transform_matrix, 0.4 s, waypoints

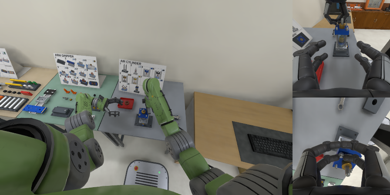R 488 41 152, 0 0 -100, -94 -35 0, 0, tips 18 -6 129, 18 5 129, -18 11 131, -18 -12 131. L 461 258 160, 0 -97 -26, -100 0 0, 72, tips 18 44 147, 18 -44 147, -18 -43 147, -18 44 146. Base. Camera 106 12 826, 58 8 -81, 14 -99 0
right matrix: 0.353 -0.936 -0.001 0.488 -0.936 -0.353 0.003 0.041 -0.003 0.000 -1.000 0.152; gripper: 0.000; thumb: 0.018 -0.006 0.129; index: 0.018 0.005 0.129; middle: -0.018 0.011 0.131; ring: -0.018 -0.012 0.131
left matrix: 0.000 -1.000 0.000 0.461 -0.256 0.000 -0.967 0.258 0.967 0.000 -0.256 0.160; gripper: 0.072; thumb: 0.018 0.044 0.147; index: 0.018 -0.044 0.147; middle: -0.018 -0.043 0.147; ring: -0.018 0.044 0.146
base: 0.000 0.000 0.000

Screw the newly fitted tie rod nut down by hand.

right matrix: 0.262 -0.965 -0.001 0.488 -0.965 -0.262 -0.007 0.040 0.006 0.003 -1.000 0.151; gripper: 0.001; thumb: 0.018 -0.002 0.126; index: 0.018 -0.003 0.124; middle: -0.018 -0.002 0.123; ring: -0.018 0.001 0.123
left matrix: 0.000 -1.000 0.000 0.461 -0.256 0.000 -0.967 0.259 0.967 0.000 -0.256 0.160; middle: -0.018 -0.044 0.147; ring: -0.018 0.044 0.147
